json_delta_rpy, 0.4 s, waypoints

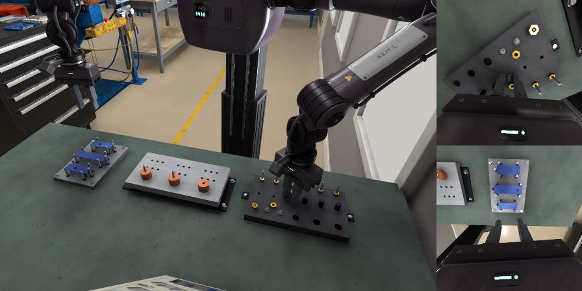R 403 -282 183, 0 0 -100, 34 -94 0, 34. L 322 332 41, 0 0 -100, -43 -90 0, 18. Base. Camera 824 395 571, -69 -38 -61, -49 87 0

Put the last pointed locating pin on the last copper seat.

{"right": {"position": {"x": -0.1, "y": -0.2, "z": 0.0}, "rotation": {"roll": 0.0, "pitch": 0.0, "yaw": -0.4}}, "left": {"position": {"x": 0.3, "y": -1.5, "z": -2.9}}, "base": {"forward": 0.7, "left": -0.1, "turn_left": 0.0}}
